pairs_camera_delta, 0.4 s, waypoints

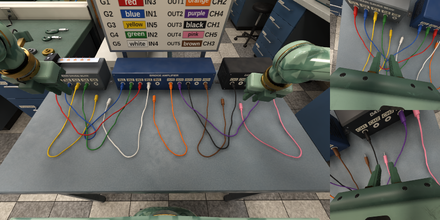R 311 -45 516, 6 29 95, 98 16 -12, 23. L -318 -60 442, 0 29 96, 100 -1 0, 23. Base. Head 0 53. Camera 471, 0 -60 -80

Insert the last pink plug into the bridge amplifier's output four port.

R: position x=+5 y=+29 z=+65 rotation rx=+0.2 ry=-0.2 rz=-0.4 | L: position x=+0 y=+0 z=+0 | base forward=+0 left=+0 turn_left=+0.0 | head pan=+0.1 tilt=+0.0
